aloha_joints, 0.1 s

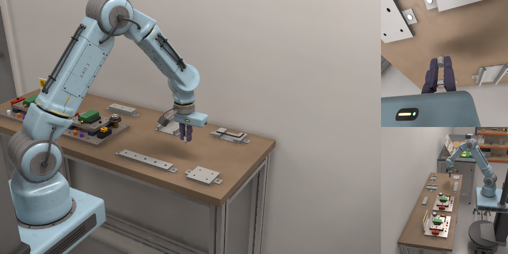R joints 23 31 1 110 -13 45 -33, 499 -184 86, 0 0 -100, 0 100 0, 12. Torso joints 529. Base. Camera -611 -850 743, 78 45 -43, 50 -87 0
[0.404, 0.547, 0.012, 1.920, -0.219, 0.784, -0.584, 0.17, 0.529, 0.000, 0.000, 0.000]

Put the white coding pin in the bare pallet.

[0.312, 0.501, 0.012, 2.006, -0.204, 0.741, -0.482, 0.00, 0.529, 0.000, 0.000, 0.000]
